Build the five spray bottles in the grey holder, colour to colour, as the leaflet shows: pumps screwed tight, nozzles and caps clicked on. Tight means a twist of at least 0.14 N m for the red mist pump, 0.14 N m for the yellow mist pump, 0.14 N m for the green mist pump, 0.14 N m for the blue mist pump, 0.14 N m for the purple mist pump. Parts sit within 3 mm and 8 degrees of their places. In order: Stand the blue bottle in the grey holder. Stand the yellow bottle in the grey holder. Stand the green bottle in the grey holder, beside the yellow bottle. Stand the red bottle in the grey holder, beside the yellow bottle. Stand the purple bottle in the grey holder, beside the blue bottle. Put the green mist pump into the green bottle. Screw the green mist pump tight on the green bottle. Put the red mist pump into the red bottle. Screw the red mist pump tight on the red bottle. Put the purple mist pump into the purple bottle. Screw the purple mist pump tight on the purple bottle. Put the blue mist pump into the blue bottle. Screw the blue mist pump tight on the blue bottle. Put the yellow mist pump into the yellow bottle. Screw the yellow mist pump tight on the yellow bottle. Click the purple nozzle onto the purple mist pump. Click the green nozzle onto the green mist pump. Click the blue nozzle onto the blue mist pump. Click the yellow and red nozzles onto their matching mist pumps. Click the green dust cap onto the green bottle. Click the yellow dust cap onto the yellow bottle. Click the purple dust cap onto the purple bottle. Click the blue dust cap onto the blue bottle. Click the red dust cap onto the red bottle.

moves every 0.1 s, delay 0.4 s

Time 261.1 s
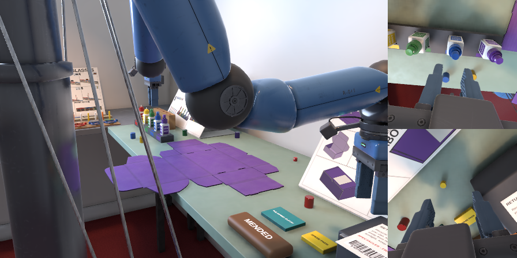C514 R585573391500600497493497400059e511516365 L458558587500600500538500407030e467510509

hold
hold
R505520507504500500470
R507532512
R508545513
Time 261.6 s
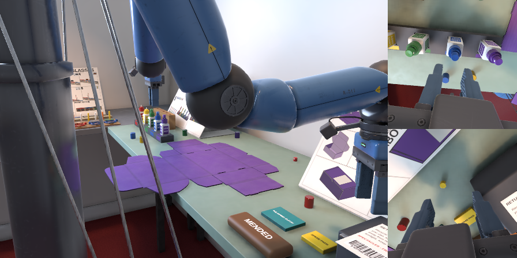C514 R585573391500600497493497400059e511516365 L458558587500600500538500407030e468510509

R505504501501500501500 B500500500
R506504503501500501509
hold
R499499501502500499500
hold
